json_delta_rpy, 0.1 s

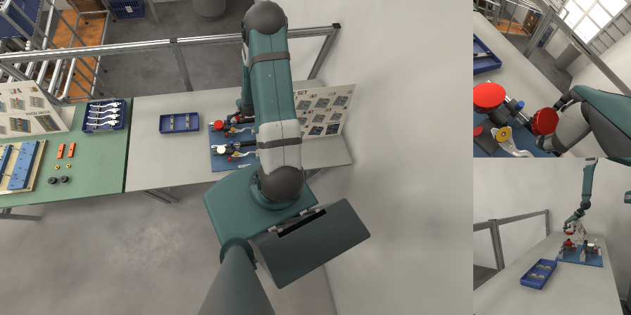R 511 -117 163, -1 0 -100, 96 -28 -1, 33, tips 15 14 124, 15 79 125, 6 45 63. Base. Head -25 68. Camera -7 148 1002, 34 -16 -93, -42 -91 0

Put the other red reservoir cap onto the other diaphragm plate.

{"arm": {"position": {"x": -10.0, "y": 17.3, "z": 4.7}, "rotation": {"roll": -0.3, "pitch": 1.1, "yaw": 2.9}, "grip": 0.18}}
